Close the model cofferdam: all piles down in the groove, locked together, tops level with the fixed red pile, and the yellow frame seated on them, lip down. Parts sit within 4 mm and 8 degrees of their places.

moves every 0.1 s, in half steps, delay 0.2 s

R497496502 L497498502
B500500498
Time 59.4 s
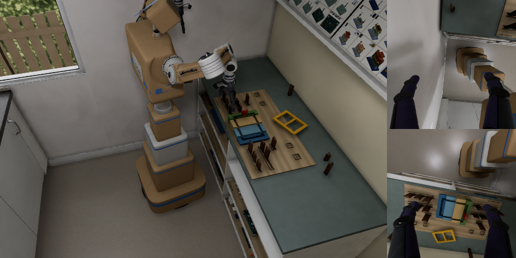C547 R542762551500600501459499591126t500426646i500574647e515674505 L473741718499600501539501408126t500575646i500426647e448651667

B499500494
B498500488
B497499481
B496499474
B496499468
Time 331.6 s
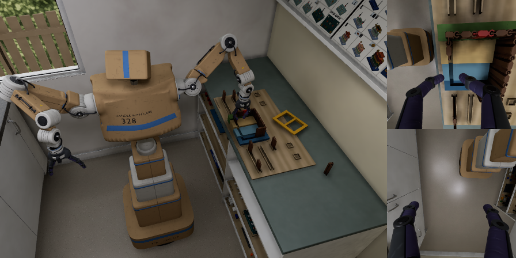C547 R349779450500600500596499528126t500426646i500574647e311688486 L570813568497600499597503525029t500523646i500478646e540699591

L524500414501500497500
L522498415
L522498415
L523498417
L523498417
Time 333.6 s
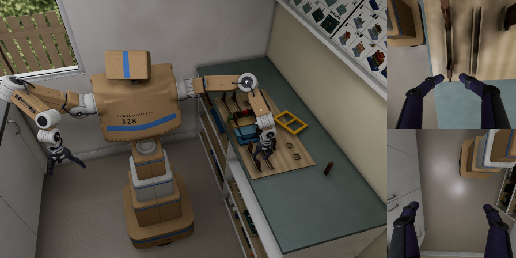C547 R349779450500600500596499528126t500426646i500574647e311688486 L590822498499600501597501525029t500523646i500478646e562720535

hold
hold
hold
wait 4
L496502500499500498500
L494506501
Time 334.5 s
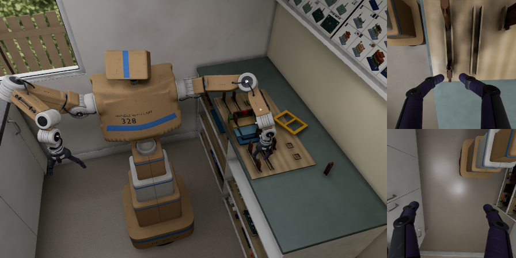C547 R349779450500600500596499528126t500426646i500574647e311687486 L590822497499600500597501525029t500523646i500478646e563720536

L494512501
L496516500
L498516501
L498514501
L498510501
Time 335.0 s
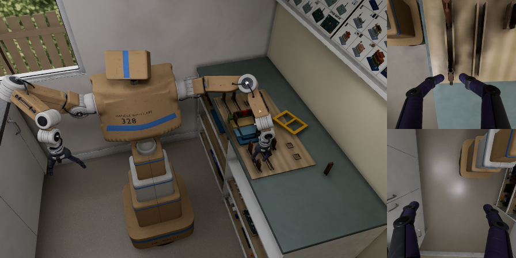C547 R349779450500600500596499528126t500426646i500574647e311687486 L589826497500600500597500525029t500523646i500478646e563722535

L498504501
L497500502
L497498502
hold
hold
Lt500496500i500504500
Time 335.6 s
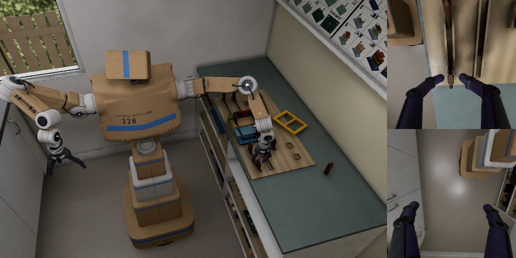C547 R349779450500600500596499528126t500426646i500574647e311687486 L589828497500600500597500525029t500523646i500478646e563723534

hold
Lt500496500i500504500
Lt500496500i500504500
Lt500496500i500504500
Lt500496500i500504500
Lt500496500i500504500
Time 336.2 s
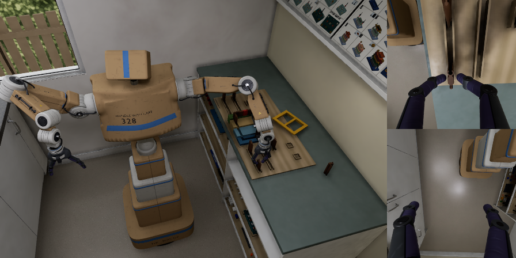C547 R349779450500600501596499528126t500426646i500574647e311687486 L589828497500600500597500525018t500518646i500482646e563723534

Lt500496500i500504500
Lt500496500i500504500
Lt500498500i500499500
Lt500494497i500511495
Lt500486493i500522489
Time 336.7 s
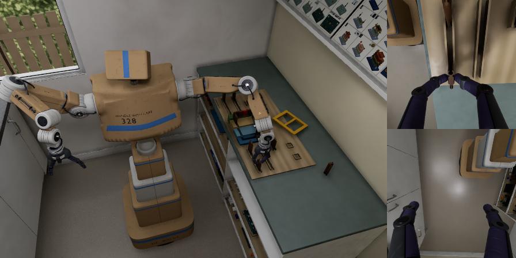C547 R349779450500600500596499528126t500426646i500574647e311687486 L589828497500600500597500525009t500512646i500486647e563723534

Lt500481490i500531483
Li500529484
Lt500481490
Li500528485
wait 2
L499474503
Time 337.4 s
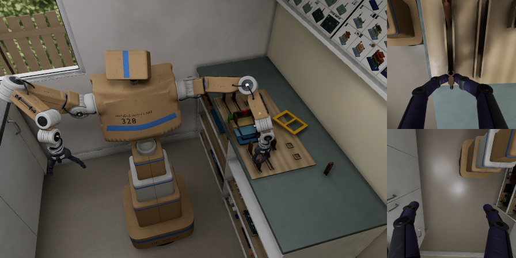C547 R349779450500600501596499528126t500426646i500574647e311687486 L589828497500600500597500525006t500511645i500489645e563723534

L499450503
L499424503
L498408504
L495404512
L493408527
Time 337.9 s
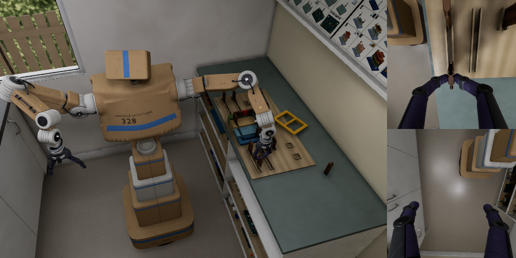C547 R349779450500600501596499528126t500426646i500574647e311687486 L590817497500600499597500525006t500511645i500489645e562719537

L490438557
L484466584
L482488596e496502588
L480494600e485490585
L479496603
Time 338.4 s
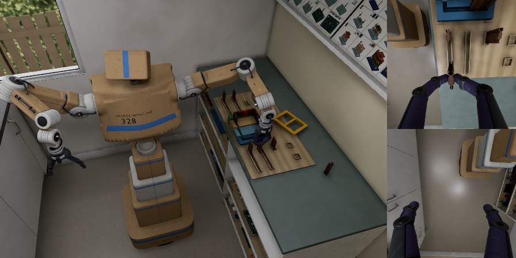C547 R349779450501600501596499528126t500426646i500574647e311687486 L587801510500600499597500525005t500511645i500489645e562712553

L477496602
L473498600
L469500597
L466502596
L464502593
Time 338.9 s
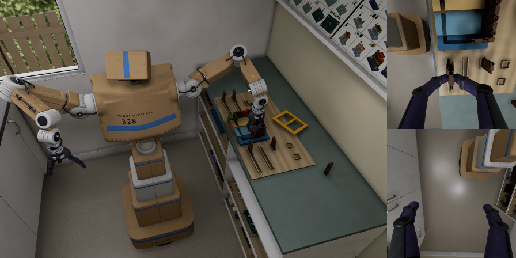C547 R349779450500600501596499528126t500426646i500574647e311688486 L582801535500600499597500525005t500511645i500489645e555707575

L463502591
L463500591
L464500593
L465500590
L471500573
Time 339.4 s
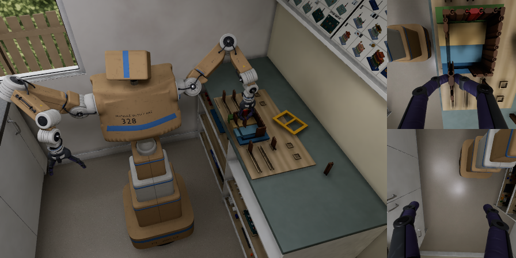C547 R349779450500600501596499528126t500426646i500574647e311688486 L573803560500600499597500525005t500511645i500489645e541700591

L480498553
L490498527
hold
L500498500503500501500
hold
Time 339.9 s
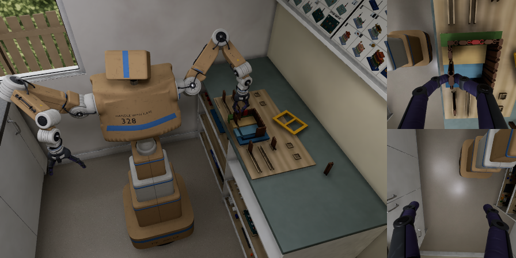C547 R349779450501600500596499528126t500426646i500574647e311688486 L567803574500600499597500525005t500511645i500489645e531698599

hold
hold
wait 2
L501498502
hold
hold
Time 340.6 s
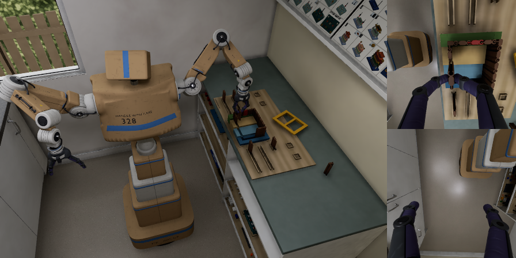C547 R349779450501600500596499528126t500426646i500574647e311688486 L567803574500600500597500525005t500511645i500489645e532698598

L498496501
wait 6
L494500501498500501500
L490502503496500500500
hold
L497498502
hold
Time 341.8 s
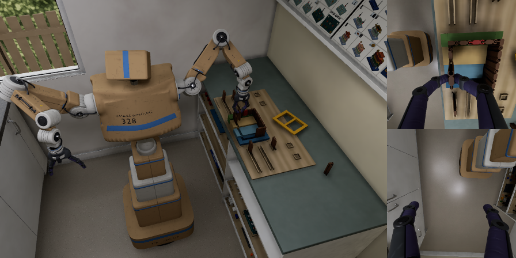C547 R349779450500600500596499528126t500426646i500574647e311688486 L567804574499600499597501525005t500511645i500489645e531698599

hold
L498498501
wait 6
L498498501501500502500
hold
L498500501
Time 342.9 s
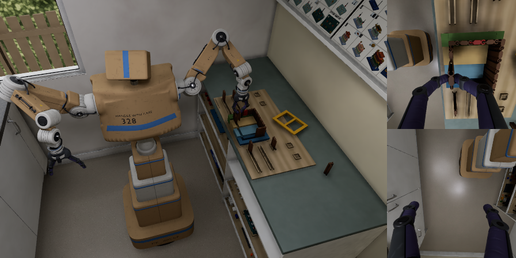C547 R349779450501600500596499528126t500426646i500574647e311688486 L567804574499600499597501525005t500511645i500489645e531698599

hold
L498502501
L498502501
L498502501
L499502503
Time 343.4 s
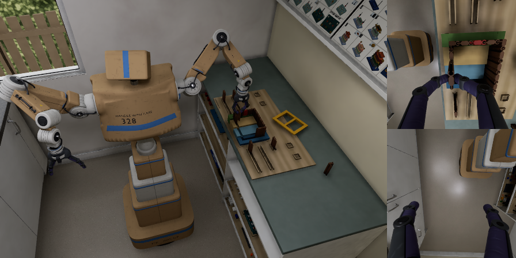C547 R349779450501600500596499528126t500426646i500574647e311688486 L567805574499600499597502525005t500511645i500489645e531698599

L499506503
L498508501
L498508501
L498508501
L498510501
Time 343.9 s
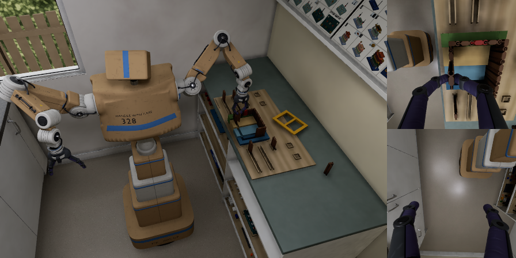C547 R349779450501600500596499528126t500426646i500574647e311688486 L567807574499600499597502525005t500511645i500489645e532700599

L498510501
L499508503
L499508503
L498508501
L498508501
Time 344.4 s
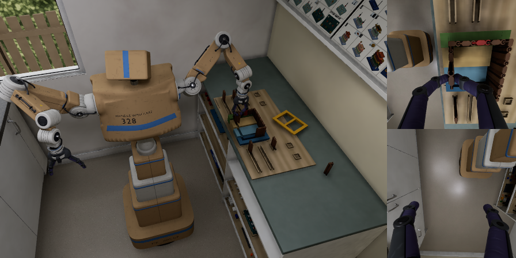C547 R349779450501600500596499528126t500426646i500574647e311688486 L567810574499600499597502525005t500511645i500489645e534701599

L497508502
L497510502
L498510501
L500508500
L498508501
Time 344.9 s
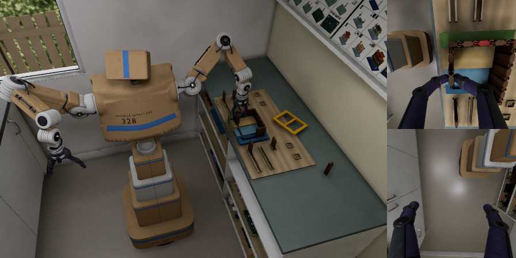C547 R349779450501600500596499528126t500426646i500574647e311688486 L567813574499600499597502525005t500511645i500489645e536704599

L498510501
L498510501
L498508501
L498508501
L498506501
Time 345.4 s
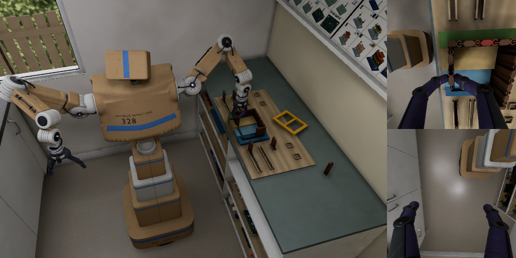C547 R349779450501600500596499528126t500426646i500574647e311688486 L567816574498600499597502525005t500511645i500489645e537705599

L500504500
L498502501
hold
L498500501
L498502501
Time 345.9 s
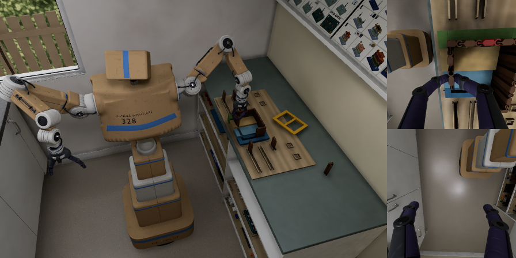C547 R349779450501600500596499528126t500426646i500574647e311688486 L567818574499600499597502525005t500511645i500489645e538706599

L498502501
L498502501
L498506501
L498498501
L498496504
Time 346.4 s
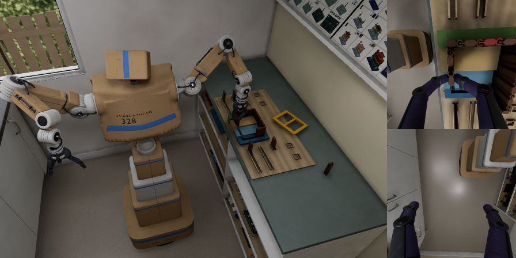C547 R349779450501600500596499528126t500426646i500574647e311688486 L567819574499600499597501525005t500511645i500489645e539707599

hold
hold
hold
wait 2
L498496501
L499494503
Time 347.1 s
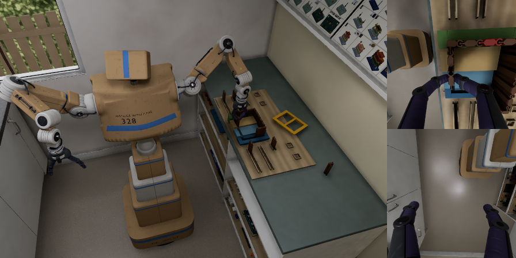C547 R349779450501600500596499528126t500426646i500574647e311688486 L567818574499600499597502525005t500511645i500489645e538707599

hold
hold
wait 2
L498500501
hold
L500500500
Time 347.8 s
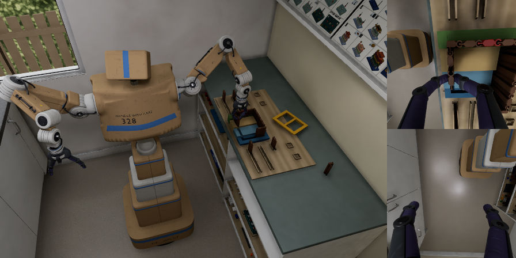C547 R349779450500600500596499528126t500426646i500574647e311688486 L567818574499600499597502525005t500511645i500489645e538707599

L500500500
L498500501
L498502501
L498504501
L498506501
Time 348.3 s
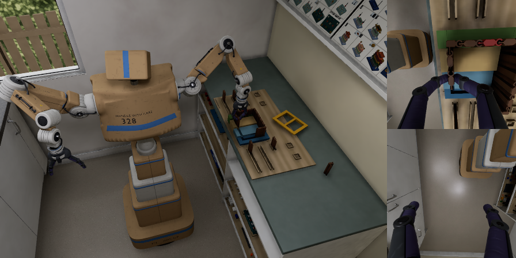C547 R349779450500600500596499528126t500426646i500574647e311688486 L567819574499600499597502525005t500511645i500489645e539707599

L498506501
L498506501
L498506501
L498504501
hold
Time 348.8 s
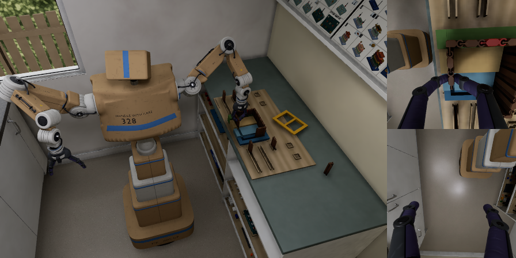C547 R349779450501600500596499528126t500426646i500574647e311688486 L567821574499600499597502525005t500511645i500489645e540709598

L498500501
hold
L498500501
hold
hold
L498498501
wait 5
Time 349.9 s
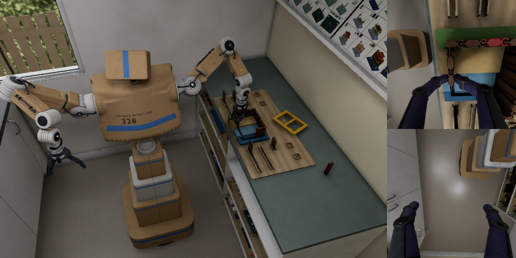C547 R349779450501600500596499528126t500426646i500574647e311688486 L567822574499600499597502525006t500511645i500488646e540709598

Lt500489495i500518492
Lt500498499i500503499
Lt500502500i500498500
Lt500503500i500496500
Lt500508500i500493500
Lt500509500i500491500
Lt500507501i500494501
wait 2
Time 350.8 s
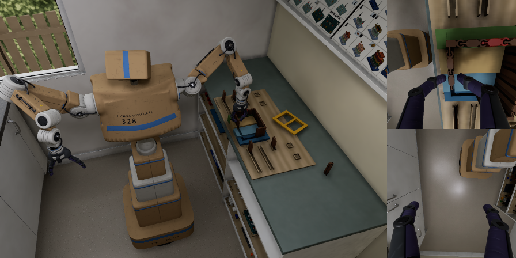C547 R349779450500600500596499528126t500426646i500574647e311688486 L567822574499600499597502525025t500521645i500479646e540709598

hold
L499494503
L499488503
L498480501
L498472501
L498466501
L497464499
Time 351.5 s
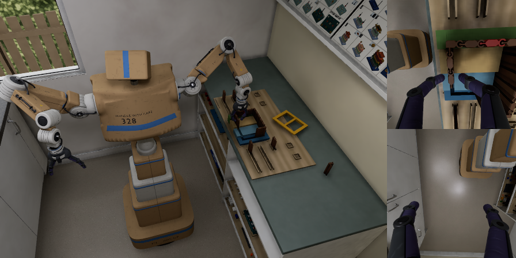C547 R349779450500600500596499528126t500426646i500574647e311688486 L567820574499600499597502525027t500522646i500479647e539708599

L498468501
L498482501
hold
hold
L501498521t500501500i500498500
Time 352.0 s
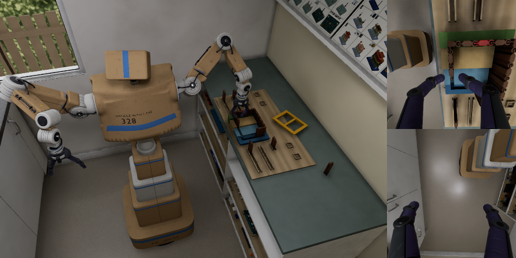C547 R349779450500600500596499528126t500426646i500574647e311688486 L567813574499600499597501525027t500522646i500479647e536703599

L501498546
L501498569
L500498583t500501500
L502496590
L501496592502498499500
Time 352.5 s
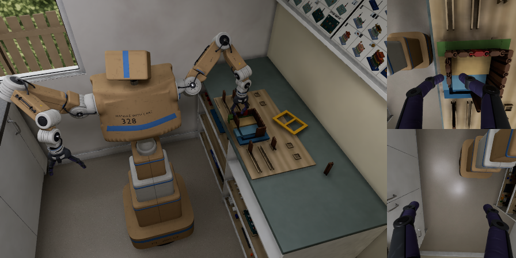C547 R349779450501600501596499528126t500426646i500574647e311688486 L567813584498600499597502525029t500523646i500477647e531702602

L502498590
L500498591502500499500
L500498591e492502507
L498498592
L500498591
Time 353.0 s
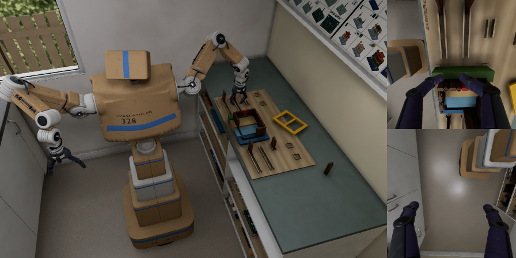C547 R349779450501600500596499528126t500426646i500574647e311688486 L568813608499600499597501525030t500524646i500477647e527703606

L502498590
L503496589502500499500
L502496590
L501502588
L502510582
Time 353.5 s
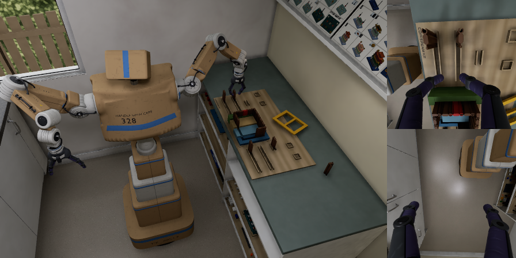C547 R349779450501600500596499528126t500426646i500574647e311688486 L568813630499600499597501525030t500524646i500477647e527707608

L502522555
L500530523
L498520504
hold
hold
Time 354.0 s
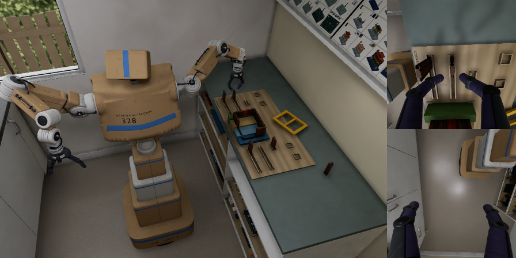C547 R349779450501600500596499528126t500426646i500574647e311688486 L568818647499600499597501525030t500524646i500477647e531719610

L499496498502500499500
L499498498
hold
hold
hold
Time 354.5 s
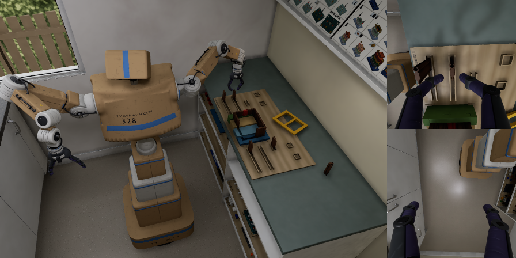C547 R349779450501600500596499528126t500426646i500574647e311688486 L568819647499600500597501525030t500524646i500477647e530718610

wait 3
L499502503
L500508504500502500500
L502514503
L502518503
L501518502
L500516500
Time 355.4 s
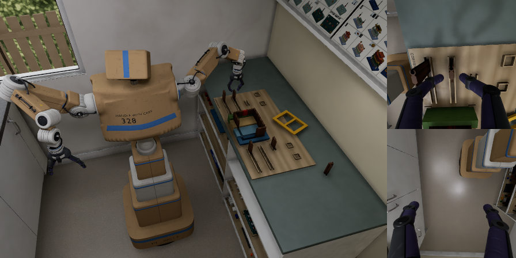C547 R349779450501600500596499528126t500426646i500574647e311688486 L569821648499600500597501524030t500524646i500477647e531720610

L497512499
L497508499
hold
hold
hold
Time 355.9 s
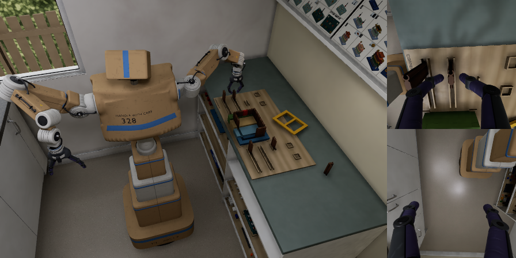C547 R349779450501600500596499528126t500426646i500574647e311688486 L569825648499600500597501524030t500524646i500477647e532724611

hold
hold
hold
L499496498
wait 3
Lt500495500i500505500
hold
Lt500495500i500505500
Lt500495500i500505500
Lt500495500i500505500
